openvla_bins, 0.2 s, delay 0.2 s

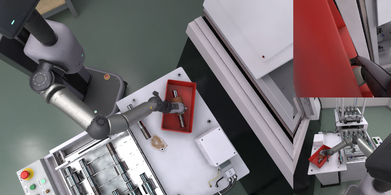R 175 74 1112, 26 43 87, 96 -21 -18, 21, tips 13 23 103, 20 57 105, 8 56 104, -9 35 48. Camera 1120, 0 -22 -98

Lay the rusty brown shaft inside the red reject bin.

127 127 121 128 128 128 255 128 126 127 129 124 129 127 129 128 128 128 128
